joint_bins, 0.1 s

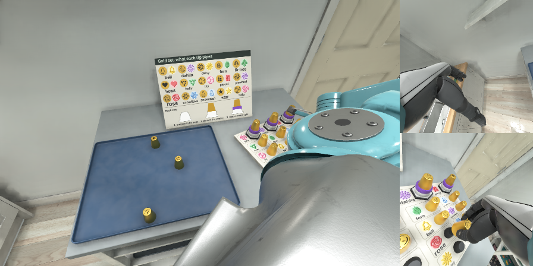R joints 70 134 -113 122 34 -53 116, 66 -652 924, -1 0 -100, -11 -99 0, 23, tips 15 27 124, 21 64 125, 4 65 125. L joints 124 25 -53 64 66 -116 30, 520 226 1426, 0 0 -100, -100 0 0, 96, tips 15 12 123, 21 -106 124, 4 -106 125. Torso joints 345. Base. Head -52 46. Camera 105 -63 1402, 43 -55 -72, -79 -62 0

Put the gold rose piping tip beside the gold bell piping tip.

132 124 120 124 122 129 133 21 128 128 128 128 128 128 128 128 128 128 128 128 128 128 128 128 255 128 128 128 128 128 128 128 128 128 128 128 128 128 128 128
